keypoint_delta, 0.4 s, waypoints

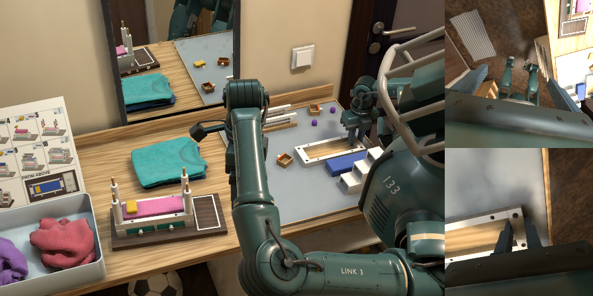R 419 1178 1397, 0 100 0, 95 0 31, 22. L 29 771 787, 0 100 0, 21 0 98, 110. Base. Camera 1205, -1 65 76, 100 1 0

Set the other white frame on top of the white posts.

R500453500511501504489501496 L500500500 B500500500
